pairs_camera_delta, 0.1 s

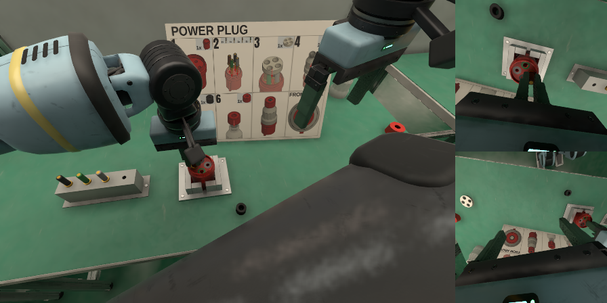R 168 -73 315, 0 59 81, -88 38 -28, 110. L -78 19 430, 0 59 81, -99 12 -9, 10. Camera 452, 0 -59 -81

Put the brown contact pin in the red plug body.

R: position x=+0 y=+0 z=+0 | L: position x=+0 y=+2 z=+2 grip=-10
